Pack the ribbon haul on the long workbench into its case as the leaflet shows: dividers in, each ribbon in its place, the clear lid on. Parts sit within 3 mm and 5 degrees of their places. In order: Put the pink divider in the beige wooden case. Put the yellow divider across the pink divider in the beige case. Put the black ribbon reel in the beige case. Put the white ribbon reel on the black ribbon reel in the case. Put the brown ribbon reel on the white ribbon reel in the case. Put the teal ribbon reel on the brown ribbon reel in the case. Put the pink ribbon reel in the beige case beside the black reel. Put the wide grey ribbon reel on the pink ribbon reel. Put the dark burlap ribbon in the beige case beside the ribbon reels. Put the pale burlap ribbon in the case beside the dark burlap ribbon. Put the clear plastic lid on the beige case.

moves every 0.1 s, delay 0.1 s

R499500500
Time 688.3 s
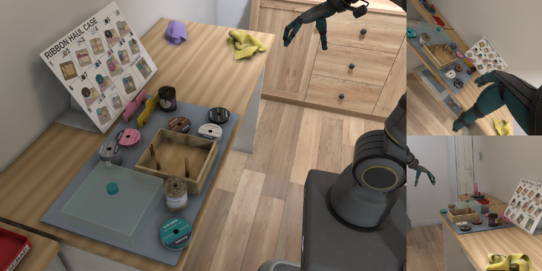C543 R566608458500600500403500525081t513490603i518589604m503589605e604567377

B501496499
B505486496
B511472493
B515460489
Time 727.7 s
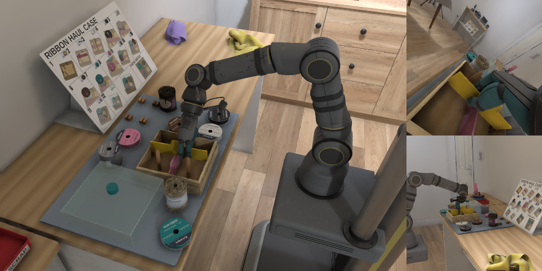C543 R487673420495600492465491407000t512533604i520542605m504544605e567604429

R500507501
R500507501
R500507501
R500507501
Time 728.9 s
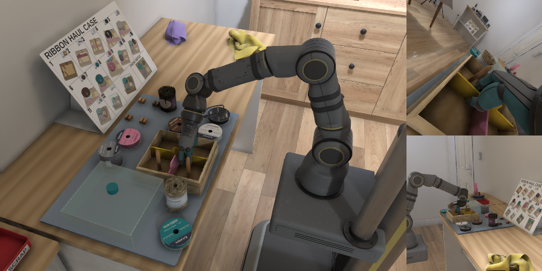C543 R487679420495600492465491407000t512533604i520542605m504544605e565605430

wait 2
R500499501t503516494i497491496m500493496
Rt500499500i500499500m500499500
Ri500501500m500501500
Rt500499500i501501500m500502500
R500499501t500499499i500502499m500502499
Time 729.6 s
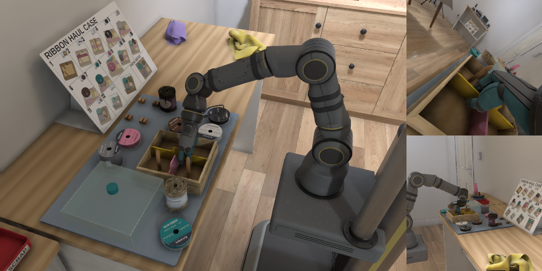C543 R487679420495600492465491407002t511530604i520544606m503545605e565605430

Rt500498500i500502500m500503500
Rt501492500i501511500m500508500
R500497500i500510500m501508501
R500488500t501496500
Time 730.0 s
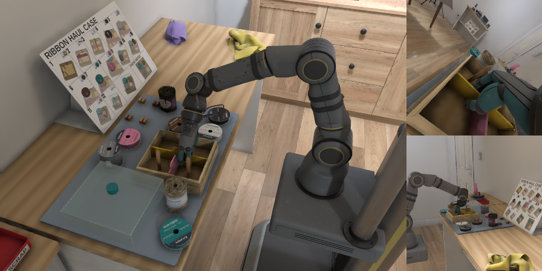C543 R487679420495600492465491407013t512526604i521550606m503551605e565605430

R500476500m501503500
R500465501m501501500
R501459502500501500500
R504461510499505499500
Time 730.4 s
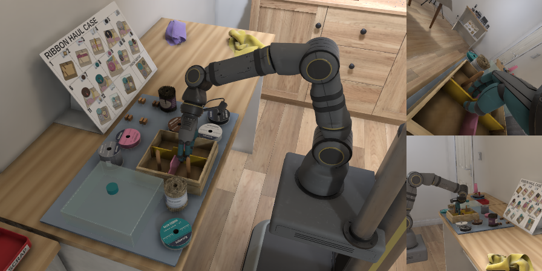C543 R487672420495600492465491407019t512523604i520555605m505555605e567604430

R507466520499510498500t500497500i500503500m500503500
R511475530498516497500t500491500i500508500m500509500
R514484536497520496500t500486500i500513500m500514500
R516491540497523496500t500483500i500516500m500517500
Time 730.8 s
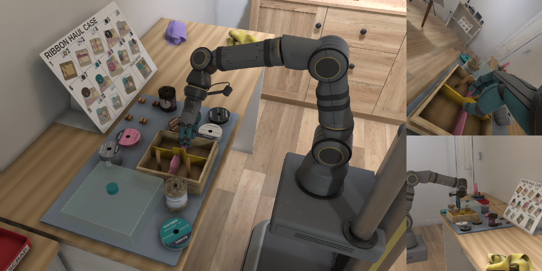C543 R490662426496600492455491411030t512518604i520561605m505561605e572602429

R516496541497524495500t500482500i500518500m500517500
R516498542497524495500t500482500i500518500m500517500
R516500541497524495500t501485499i500514499m500515500
R517501542497524495500
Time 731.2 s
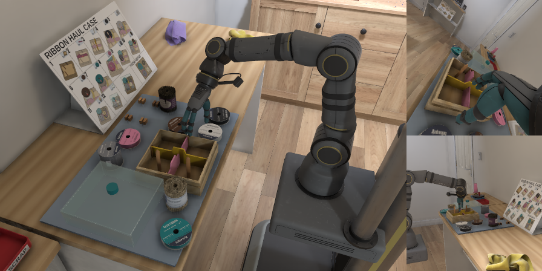C543 R495660438498599489433490426075t512496605i520584606m505582606e577601428

R517502542497524495500t500496499i500503499
R517503542497524495500
R516504542497524495500
R516506542497525495500
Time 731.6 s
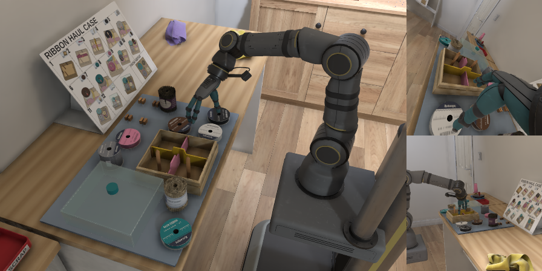C543 R500661451500599485416492446081t513490603i520588605m505589606e581601428

R516507541498525495500
R517508541498524495500
R516509541498524495500
R516511539497523496500
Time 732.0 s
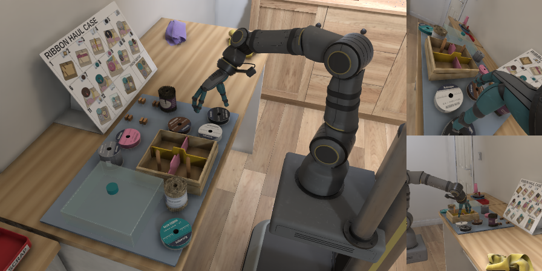C543 R506663464501598482405495471081t513490603i520588605m505589606e583600428

R514513536497522496500
R512515529498518497500
R509516522499513497500
R505512514
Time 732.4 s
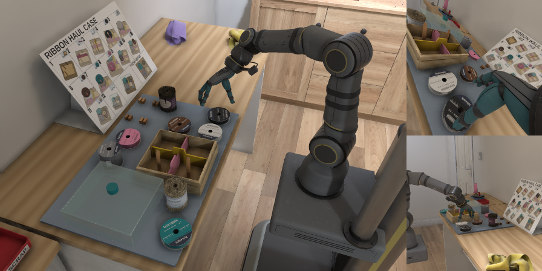C543 R510667474500598479400499493081t513490603i520588605m505589606e583601430

R502507508500504499500
hold
R500501501
hold
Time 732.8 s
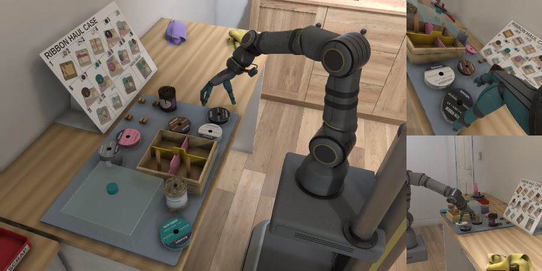C543 R511670477500598479400500498081t513490603i520588605m505589606e582601431

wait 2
Ri499501500m500495500
Ri496501500m499474495
Ri494501499m499454478
Ri494500500m500458463
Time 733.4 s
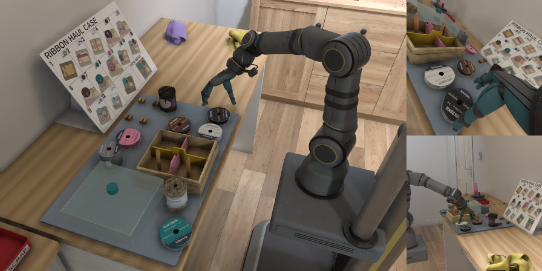C543 R511670477500598479400500498078t513490603i518589604m504571603e582601431

Rm501476466
Rm501492481
hold
Rm500499495
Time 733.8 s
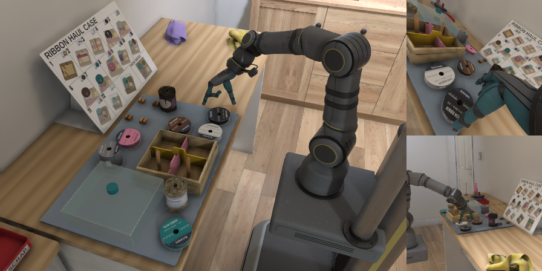C543 R511670477500598479400500498061t513490603i513588604m505537566e582601431

R500501500
R500508499
R500516498
R499522496
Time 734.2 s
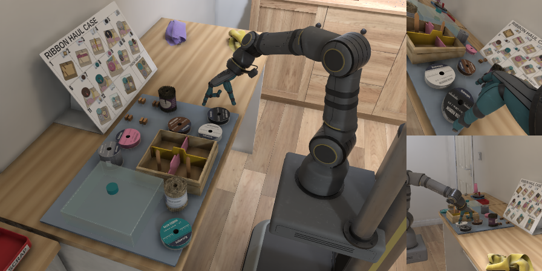C543 R511671476500598479400500498060t513490603i513589604m505536562e582601431

R499525496
R499523495
R500520496t500502501i500493502
R500513498t500508501i500491501
